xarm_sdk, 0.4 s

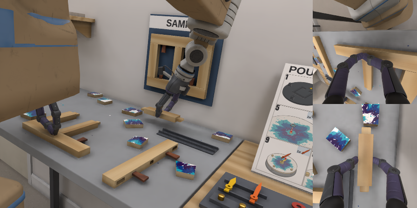R 539 -259 866, 15 37 -92, 93 -35 1, 29, tips 0 -22 145, 0 23 146. L 282 -12 849, -16 -40 -90, 34 84 -43, 0, tips 0 0 142, 0 -8 146. Base. Camera -248 -392 1125, 94 19 -28, 22 -97 10
right.set_servo_cartesian([538.9, -258.6, 866.1, 179.5, -23.7, 69.4])
right.set_gripper_position(195)
right.move_thumb(0.0, -22.0, 145.1)
right.move_index(0.0, 23.5, 146.2)
left.set_servo_cartesian([282.3, -11.9, 849.2, -154.5, 0.1, 158.1])
left.set_gripper_position(0)
left.move_thumb(0.0, 0.4, 142.3)
left.move_index(0.0, -8.0, 146.4)
base.move(0.0, 0.0, 0.0)

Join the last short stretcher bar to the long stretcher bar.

right.set_servo_cartesian([487.9, -230.8, 901.0, 178.7, -18.6, 93.0])
right.set_gripper_position(97)
right.move_thumb(0.0, 8.5, 130.3)
right.move_index(0.0, -20.5, 121.3)
left.set_servo_cartesian([281.2, -13.1, 839.9, -155.0, 0.0, 158.2])
left.move_thumb(0.0, -23.8, 126.9)
left.move_index(0.0, 34.8, 114.1)
base.move(0.1, -0.2, 0.0)
